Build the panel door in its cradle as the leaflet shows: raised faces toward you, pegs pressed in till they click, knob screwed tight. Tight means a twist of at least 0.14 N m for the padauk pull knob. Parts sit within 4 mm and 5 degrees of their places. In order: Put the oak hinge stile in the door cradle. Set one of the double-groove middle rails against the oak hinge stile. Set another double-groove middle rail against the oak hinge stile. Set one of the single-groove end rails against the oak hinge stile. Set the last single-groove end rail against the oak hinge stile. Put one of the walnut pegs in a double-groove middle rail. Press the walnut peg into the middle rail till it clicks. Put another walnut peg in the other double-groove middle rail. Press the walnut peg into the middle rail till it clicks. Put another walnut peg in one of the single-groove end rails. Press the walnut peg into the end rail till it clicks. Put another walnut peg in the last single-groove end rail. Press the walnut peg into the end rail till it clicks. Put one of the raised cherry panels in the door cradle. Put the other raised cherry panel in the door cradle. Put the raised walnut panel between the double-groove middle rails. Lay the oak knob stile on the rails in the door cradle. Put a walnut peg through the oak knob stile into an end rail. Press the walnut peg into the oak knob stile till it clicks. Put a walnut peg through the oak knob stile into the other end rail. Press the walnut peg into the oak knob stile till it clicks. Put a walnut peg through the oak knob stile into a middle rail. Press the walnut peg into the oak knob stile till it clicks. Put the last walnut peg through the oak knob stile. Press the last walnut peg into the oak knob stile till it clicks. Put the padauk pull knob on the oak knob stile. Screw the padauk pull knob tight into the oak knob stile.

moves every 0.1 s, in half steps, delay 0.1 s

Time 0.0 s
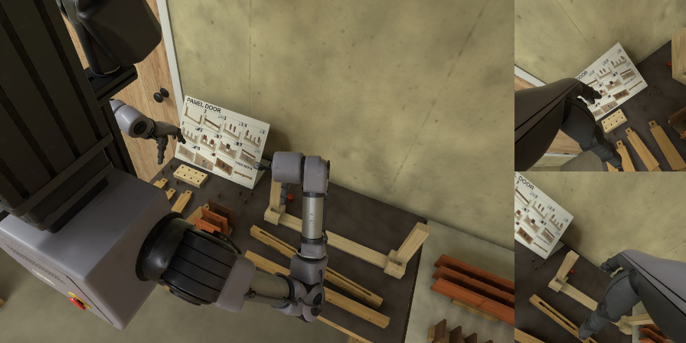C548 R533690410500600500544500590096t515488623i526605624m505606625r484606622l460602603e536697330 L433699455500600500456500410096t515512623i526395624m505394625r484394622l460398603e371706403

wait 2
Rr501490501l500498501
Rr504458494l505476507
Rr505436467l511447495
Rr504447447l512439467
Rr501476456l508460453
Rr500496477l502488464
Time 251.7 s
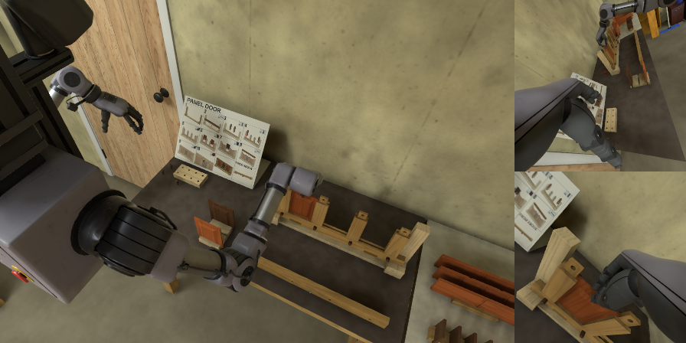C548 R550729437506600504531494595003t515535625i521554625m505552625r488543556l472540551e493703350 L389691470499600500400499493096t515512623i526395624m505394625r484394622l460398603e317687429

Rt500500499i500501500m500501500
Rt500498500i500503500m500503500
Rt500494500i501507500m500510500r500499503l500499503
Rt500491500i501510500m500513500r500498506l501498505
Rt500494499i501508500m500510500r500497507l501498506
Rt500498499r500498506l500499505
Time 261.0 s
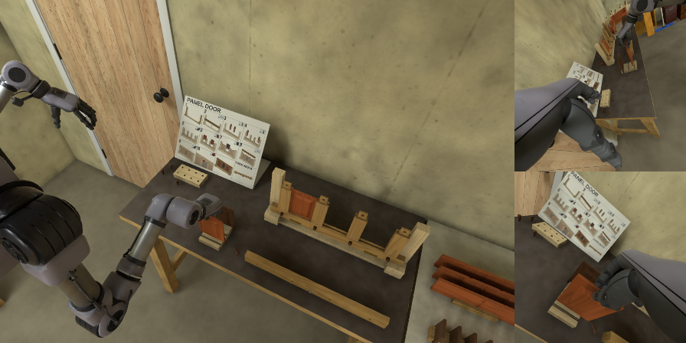C548 R468732415504599509540490591000t515540624i521555625m505554625r488541557l473539553e416715325 L346691474499600500400499493096t515512623i526395624m505394625r484394622l460398603e274687433

R552410509506500496500r500501499l500501498
R553406511515500491500
R552408509521502487500
R544422507521502487500
R536438508519500487500
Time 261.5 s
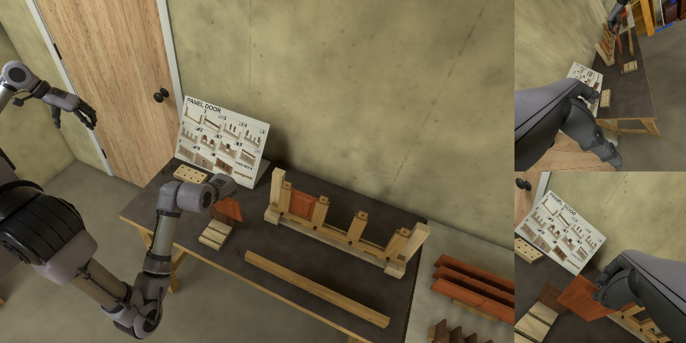C548 R481710417512597521540476589000t515540624i521555625m505554625r488542556l472540551e436711323 L347691474499600500400499493096t515512623i526395624m505394625r484394622l460398603e274687433

R524458505515500491500
R514474503510500495500
R506488500
hold
R500500500
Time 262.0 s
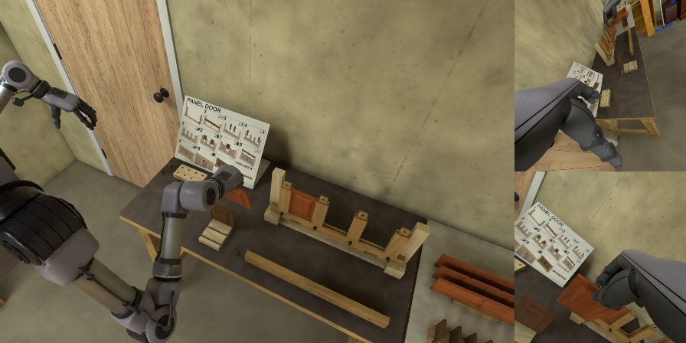C548 R486701418517594530538466586000t515540624i521555625m505554625r488542556l472540551e447707317 L347691474499600500400499493096t515512623i526395624m505394625r484394622l460398603e274687433

R500500500500500498500
hold
hold
B500499500
B501495500
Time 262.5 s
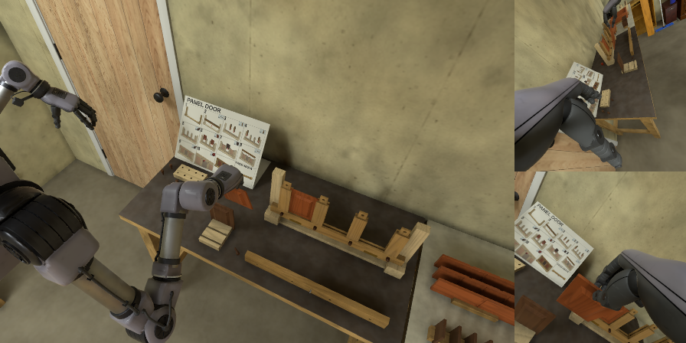C548 R486701418518594530538465586000t515540624i521555625m505554625r488542556l472540551e446707317 L347691474499600500400499493096t515512623i526395624m505394625r484394622l460398603e274687433

B502487500
B503478500
B504469500
B505461500
B506453500
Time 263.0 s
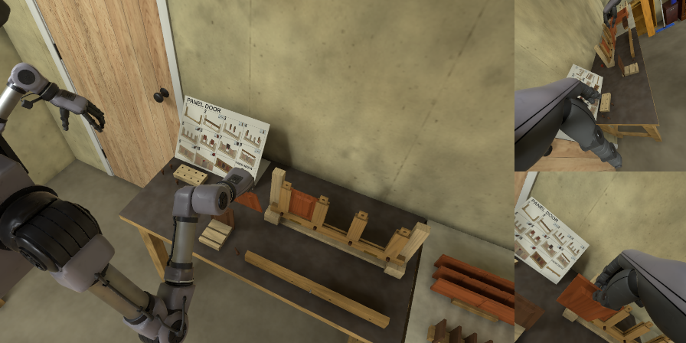C548 R498702414518594530538465586000t515540624i521555625m505554625r488542556l472540551e459707313 L359691470499600500400499493096t515512623i526395624m505394625r484394622l460398603e287687428

B507447500
B508442499
B508437499
B509435500
B509433500
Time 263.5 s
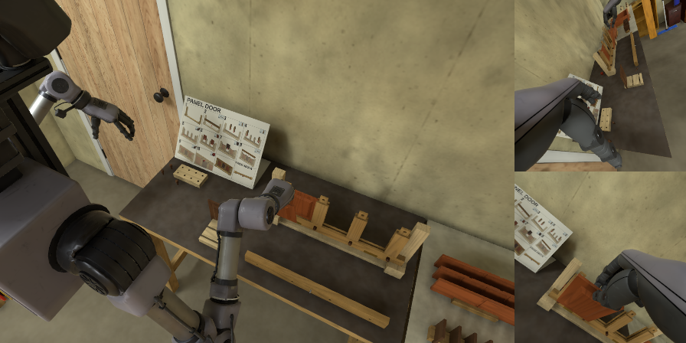C548 R526701405518594530538465586000t515540624i521555625m505554625r488542556l472540551e483707305 L387691461499600500400499493096t515512623i526395624m505394625r484394622l460398603e311687420

B509433500
B509432500
B509433500
B508438499
B508441499
